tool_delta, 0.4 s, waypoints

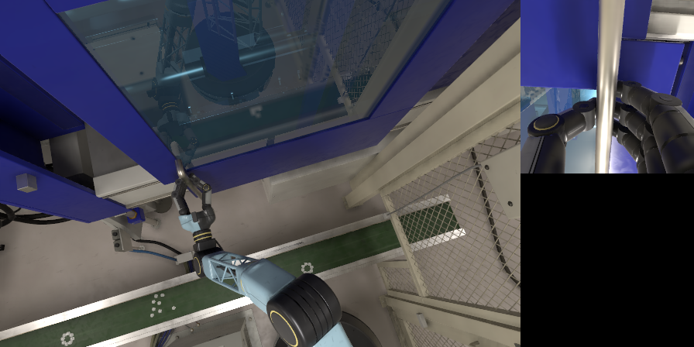R -253 1103 271, -29 -1 96, -96 0 -29, 0, tips 0 -15 175, 30 5 175, 0 5 176, -30 5 176. Camera 2203, -1 97 26, 100 1 0

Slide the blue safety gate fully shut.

R498672492500500500500t500520490i500495497m500495497r500495497
